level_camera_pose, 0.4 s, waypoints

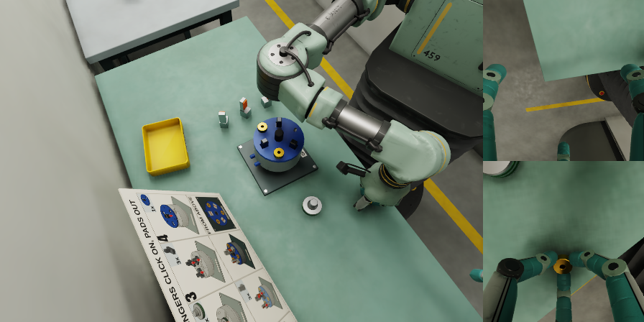R 264 671 212, 0 100 1, 79 -1 62, 18, tips 0 -17 147, 14 8 146, -15 9 147. L 387 472 -29, 0 100 0, -73 0 69, 142, tips 0 82 147, 71 -41 147, -71 -41 147. Base. Camera 689, -6 90 43, 100 6 0
R566668303500600501579499562018t500500500i500500500m500500500 L597618243500600500427500569142t500500500i500500500m500500500 B500500500

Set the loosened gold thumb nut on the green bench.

R566668303500600500579500561004t499513494i489493494m513489492 L597618243500600500427500568142
